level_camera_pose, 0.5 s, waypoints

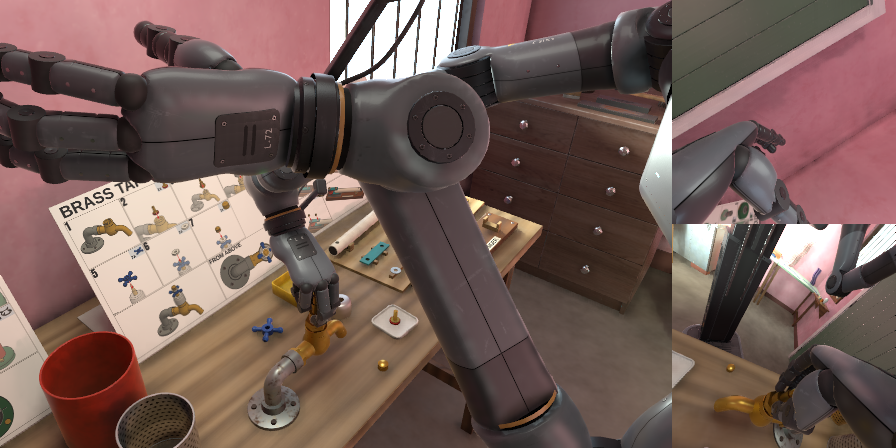R -29 583 641, -1 100 -1, 55 0 -83, 12, tips 18 33 123, 25 61 124, 6 62 124, -14 42 56. L -157 96 332, -86 -17 49, 49 2 87, 96, tips 17 13 122, 29 -106 123, 6 -107 125, -18 -107 121. Base. Camera 721, 0 55 84, 100 0 0
R493646410499600499555500417012t500500500i500500500m500500500r500500500 L461524333414483549549502587096t500500500i500500500m500500500r500500500 B500500500

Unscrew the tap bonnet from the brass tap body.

R493646410500600500563500422018t500496500i500503500m500504500
